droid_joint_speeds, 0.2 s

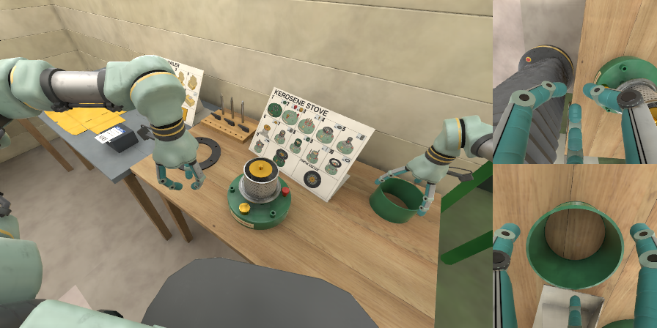R joints 86 44 -101 55 -112 92 30, 598 -429 102, 0 0 -100, -69 72 0, 142, tips 0 -82 147, 71 41 147, -71 41 147. L joints 107 52 -97 129 -112 107 55, 378 220 259, 0 0 -100, 98 22 0, 26, tips 0 21 146, 18 -10 147, -18 -10 147. Torso joints 404. Base. Camera 105 15 640, 68 14 -72, 20 -98 0

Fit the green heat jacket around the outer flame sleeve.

[-0.16, -0.06, 0.04, -0.13, 0.03, -0.15, 0.00, 0.00, 0.000, 0.000, 0.000, 0.000, 0.000, 0.000, 0.000, 0.000, 0.000, 0.00, 0.00, 0.00, 0.00, 0.00, 0.00, 0.00, 0.82, 0.000, 0.000, 0.000, 0.000, 0.000, 0.000, 0.000, 0.000, 0.000, 0.000, 0.000, 0.000, 0.00]
